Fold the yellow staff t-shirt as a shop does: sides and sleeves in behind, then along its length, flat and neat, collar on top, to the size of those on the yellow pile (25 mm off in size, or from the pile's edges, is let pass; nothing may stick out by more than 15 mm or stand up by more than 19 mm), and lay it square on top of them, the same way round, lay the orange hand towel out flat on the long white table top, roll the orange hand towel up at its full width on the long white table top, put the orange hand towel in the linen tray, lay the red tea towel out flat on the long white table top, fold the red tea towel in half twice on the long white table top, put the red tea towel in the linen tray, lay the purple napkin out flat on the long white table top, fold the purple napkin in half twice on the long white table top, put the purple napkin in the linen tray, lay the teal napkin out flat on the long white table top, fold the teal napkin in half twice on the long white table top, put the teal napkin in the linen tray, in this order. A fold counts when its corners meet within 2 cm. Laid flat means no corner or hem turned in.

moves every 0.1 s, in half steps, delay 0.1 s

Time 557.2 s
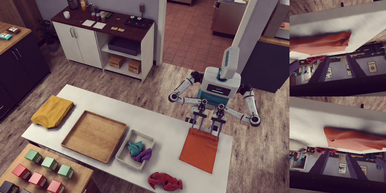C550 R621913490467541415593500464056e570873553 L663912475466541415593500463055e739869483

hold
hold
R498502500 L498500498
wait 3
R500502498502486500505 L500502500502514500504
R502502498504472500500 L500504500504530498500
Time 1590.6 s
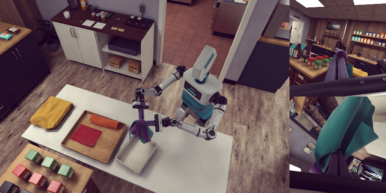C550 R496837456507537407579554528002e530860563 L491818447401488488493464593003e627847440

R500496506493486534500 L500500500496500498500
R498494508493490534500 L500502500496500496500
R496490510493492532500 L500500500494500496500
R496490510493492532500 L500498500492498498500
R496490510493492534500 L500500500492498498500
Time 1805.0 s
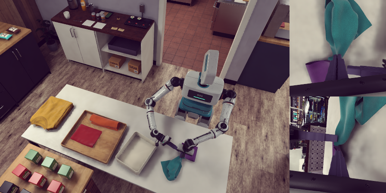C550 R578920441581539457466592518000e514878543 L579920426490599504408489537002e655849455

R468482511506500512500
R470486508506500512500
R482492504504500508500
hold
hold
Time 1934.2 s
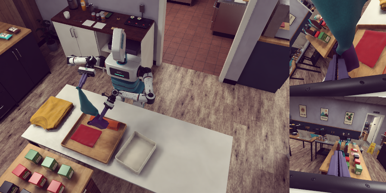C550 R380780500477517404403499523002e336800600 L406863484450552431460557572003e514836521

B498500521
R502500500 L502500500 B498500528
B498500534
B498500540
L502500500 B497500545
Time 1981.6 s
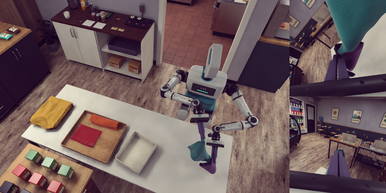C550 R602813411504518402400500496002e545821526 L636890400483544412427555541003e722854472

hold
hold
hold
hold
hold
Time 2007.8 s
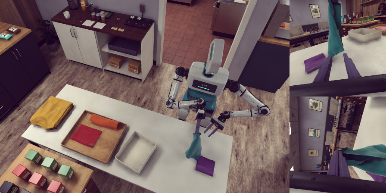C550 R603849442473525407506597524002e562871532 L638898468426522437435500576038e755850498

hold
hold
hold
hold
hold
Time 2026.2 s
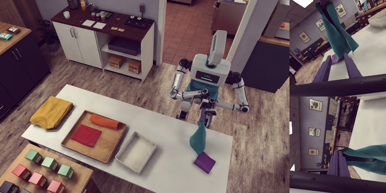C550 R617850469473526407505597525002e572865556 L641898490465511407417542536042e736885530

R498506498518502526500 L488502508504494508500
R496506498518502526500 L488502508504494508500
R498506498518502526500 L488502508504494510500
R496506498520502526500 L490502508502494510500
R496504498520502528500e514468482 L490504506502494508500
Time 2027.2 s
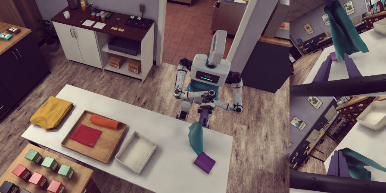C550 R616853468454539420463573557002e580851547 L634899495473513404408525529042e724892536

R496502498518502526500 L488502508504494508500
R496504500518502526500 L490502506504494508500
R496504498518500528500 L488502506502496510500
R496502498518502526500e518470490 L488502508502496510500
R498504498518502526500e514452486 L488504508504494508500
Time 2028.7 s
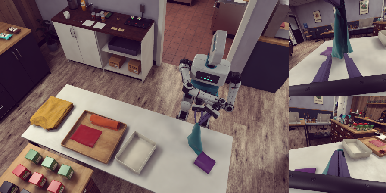C550 R613855467426532441438502578002e596826540 L625900500485517403401501516042e708898544

L500500500500500500500
hold
hold
hold
hold
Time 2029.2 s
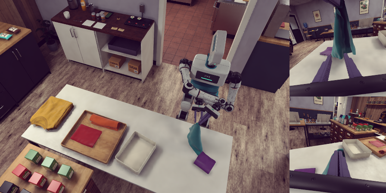C550 R613855467426531441438502579002e596826540 L625900500484517403401501516042e708898544

hold
hold
hold
hold
hold
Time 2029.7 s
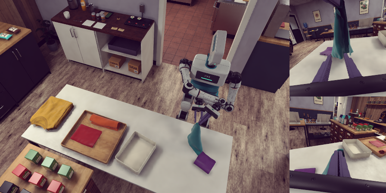C550 R613855467426531441438502579002e596826540 L625900500484517403401501516042e708898544

hold
hold
hold
hold
hold
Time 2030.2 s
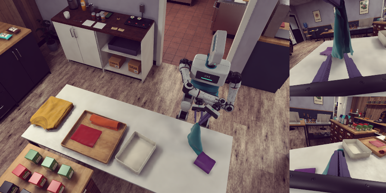C550 R613855467426531441438502579002e596826540 L625900500484517403401501516042e708898544

hold
hold
hold
L522502484506514498505
L541502465512528496511
L551500459514534496500e629448446
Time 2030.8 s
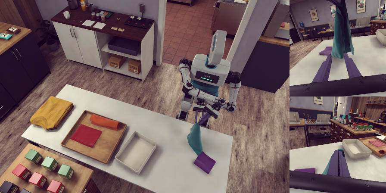C550 R613855467426531441438502579002e596826540 L630901497475522406403501526044e720896539

L551500463514534496513e629430446
L551500465514534494500
L549500463514532494503
L539504445514530494500
L529510426512526492503
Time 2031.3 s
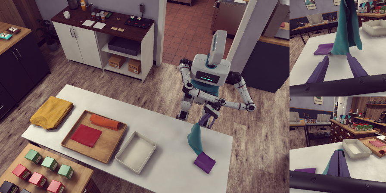C550 R613855467426531441438502579002e596826540 L643901485449536422416501555060e752872527

L525514416510524490500
L525516416510526490504
L527516416510526490500
L527516418510524492503
L523514426510522492500
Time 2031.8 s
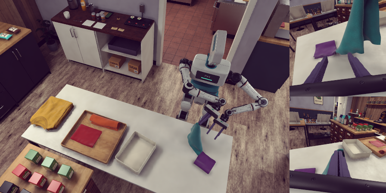C550 R613855467426531441438502579002e596826540 L650905462436547439432502573070e762852522

L519512434510522492500e491438464
L505512432508516494500
L481518422506508494500
L459526423506506494500
L453528421506504494500
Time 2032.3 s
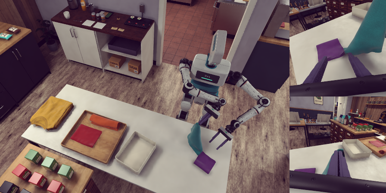C550 R613855467426531441438502579002e596826540 L648910442432555451442500582070e751840508

L453530423504502494500
L455530423504502494500
L459530423504500494500e355450452
L463524417502500492500e356480472
L465528433504502492500e378518490
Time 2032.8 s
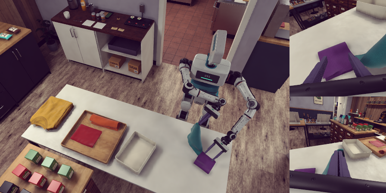C550 R613855467426531441438502579002e596826540 L636917420433559455445501583070e715828494

L477528462e434534501
L494534492e480536504
L502538502e498538504
L500534498e498538504
L500534498e496538506
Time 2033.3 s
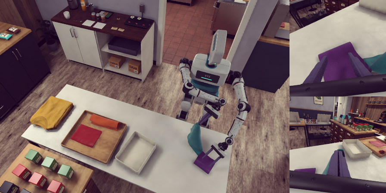C550 R613855467426531441438502579002e596826540 L632925415434561456445501583070e705838495

L500526500e496532506
L500514500e498516504
hold
hold
hold
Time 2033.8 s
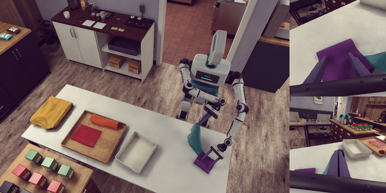C550 R613855467426531441438502579002e596826540 L632928415434561456445501583070e705842496

hold
hold
hold
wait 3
R498504504 L500504494500494500500
R494506506e492492500 L500504488500488500500
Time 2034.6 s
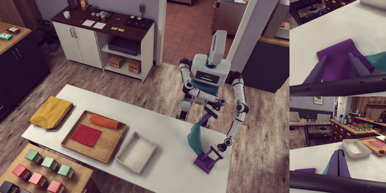C550 R613855467426531441438502579002e595826540 L632928415435561455444501583070e705842496

R494508508e494488500 L498504488500488500500
R494508508e494490500 L498504486500488498500e496504500
R496510506e494494500 L500504486500486498500e498504500
R494506504e496494500 L500502484500486500500
R494506506e496492500 L500504486500486500500
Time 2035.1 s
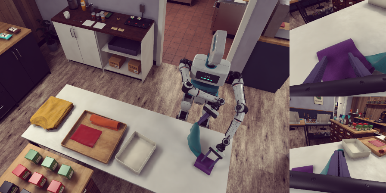C550 R612857469426531441438502579002e594824541 L632928411441561448435501576070e703843496

R496508508e496494500 L500504486500486500500
R496508508e498494500 L500504486500486500500
R496510506e498494500 L500504484500486498500
R496508506e496494500 L500502486502486498500
R494508508e496494500 L500502486500486500500
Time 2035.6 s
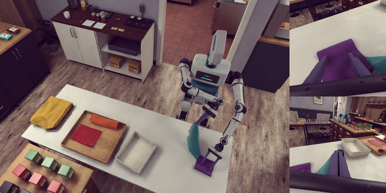C550 R610859472426531441438502579002e593822541 L631928407448561441426501567070e699843497

R494510508e496496500 L500504486500486500500
R496506506e496496500 L502504486500486498500
R494508506e496496500 L500504486500488498500
R494510508e494496502 L500502488500488500500
L500490494
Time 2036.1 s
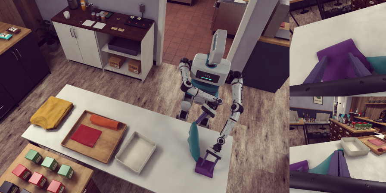C550 R609862474426531441438502579002e591821541 L631928403455561435418501557070e694844497

L502476500
L502464502
L504466504
L502478502
hold
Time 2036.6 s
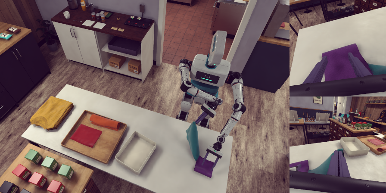C550 R609862474426531441438502579002e591821541 L631921403457561434417501555070e699837495

hold
hold
hold
hold
hold
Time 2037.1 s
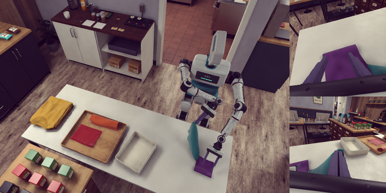C550 R609862474426531441438502579002e591821541 L631921403457561434417501555070e699837495

hold
hold
hold
hold
hold
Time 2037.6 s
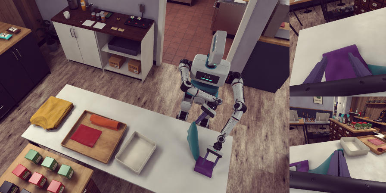C550 R609862474426531441438502579002e591821541 L631921404457561434417501555070e699837495

hold
hold
hold
hold
hold
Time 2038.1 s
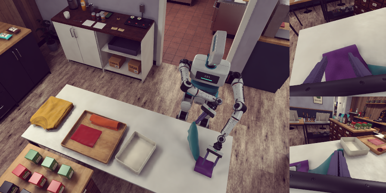C550 R609862474426531441438502579002e591821541 L631921404457561434417501555070e699837495

hold
hold
hold
hold
L521492532500504500493
L539480559498508502487
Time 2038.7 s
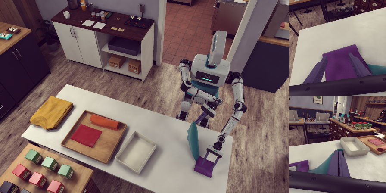C550 R609862474426531441438502579002e591821541 L632921404456561434417501556070e704836495

L545464569496512504500
L543464575496514504486
L543464577496512504500e608486524
L547470579496512504500e599488530
L537476583496506504500
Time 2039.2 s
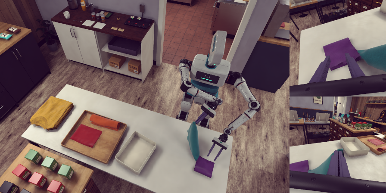C550 R609862474426531441438502579002e591820541 L645913425449558437423501564051e736833499

L524484590494498504495
L514486592494494504500
L512486590494492506500
L514486592494490506500e534518525
L514486594492490506496e526516520
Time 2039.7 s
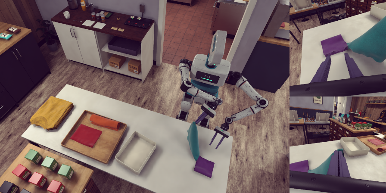C550 R609862474426531441438502579002e591820541 L651908449449553432420501561046e751838508

L512486592492492506500e520520518
L510490592494492506500e512524514
L491492580494486504500
L465498569494478502500
L449500563494474502500
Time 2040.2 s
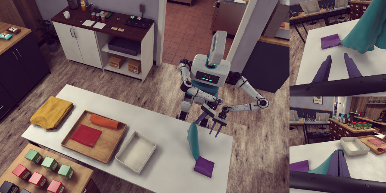C550 R609862474426531441438502579002e591821541 L651905473455546423414501551042e747847507

L449502563494474502500
L451500563492476502500e374578488
L453498563492476502500e370572502
L459498555494478502500e388560514
L469500543496482502500
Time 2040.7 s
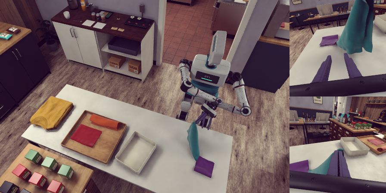C550 R609862474426531441438502579002e591821541 L637905490473540412405501530042e714867506

L473500534496486502500e438546529
L469502531496486502500e463582565
L452508527494482500500e458604599
L440512523494478500500e434590607
L430514523494476500500e414560599
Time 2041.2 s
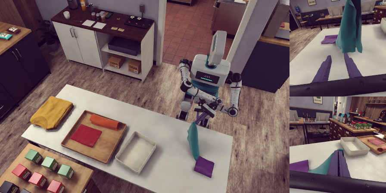C550 R609862474426531441438502579002e591821541 L627906499488536408401501513042e698888525

L428516523492478500500e408538594
L428516525492478500500e408520592
L436514523494480502500e413502577
L462506515496490502500
hold
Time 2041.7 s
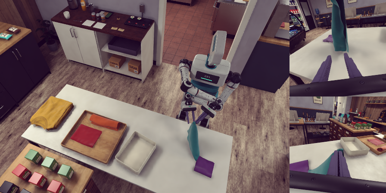C550 R609862474426531441438502579002e591821541 L609910505509531405400501491042e676892546

hold
hold
L498500498
hold
L498500498
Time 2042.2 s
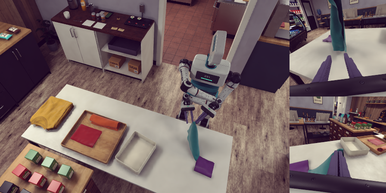C550 R609862474426531441438502579002e591821541 L608910505508531405400500492042e676892546

hold
L498500498
hold
hold
L498500498500500500497
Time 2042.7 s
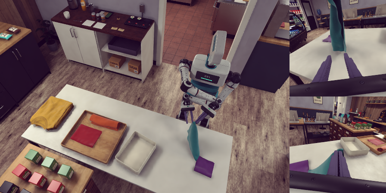C550 R609862474426531441438502579002e591821541 L608910505508531405400500492042e676892546

L494504488502498500500e494502508
L490508476502494500504
L488512470502494500500
L486512470502496500497
L488510470502496500500e482486490
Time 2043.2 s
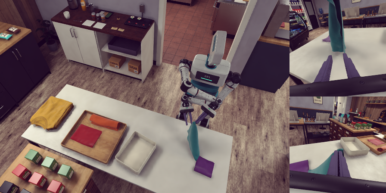C550 R609862474426531441438502579002e591821541 L606912499512532406401501488033e672891547

L488510472502496502497e480482486
L488512472504494502500e478480486
L490510476e480484490
L492504486502498500500e490492496
hold
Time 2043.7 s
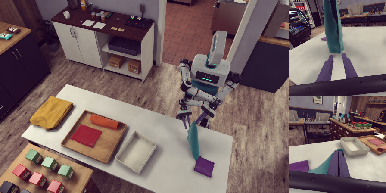C550 R609862474426531441438502579002e591821541 L602915492516534407401500483030e667887544

hold
hold
hold
hold
L502500502
hold
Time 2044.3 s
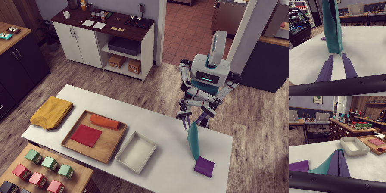C550 R609862474426531441438502579002e591821541 L602915492516534407401500483030e667887544

hold
hold
L516500502500500500509
L530500501500500500517
L534502503
L532502503500500500526e532518499
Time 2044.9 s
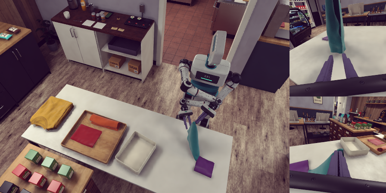C550 R609862474426531441438502579002e591821541 L607915492516534407401500483030e673889543

L532500501e532522509
L530500499e532522515
L522502488e522516516
L512506476e512510514
L503508470
